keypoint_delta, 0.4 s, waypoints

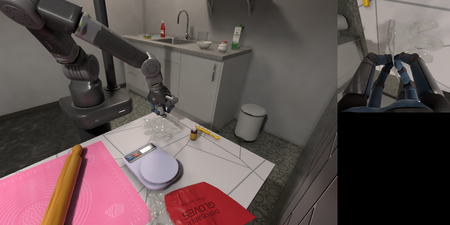R -11 404 681, 23 95 22, -97 23 -1, 5, tips 0 -11 145, 10 0 144, 1 10 145, -8 -1 144. Camera 482, 1 51 86, 100 -2 0

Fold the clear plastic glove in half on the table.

R524471536486509471495505471t500503498i495499497m499495497r504501498
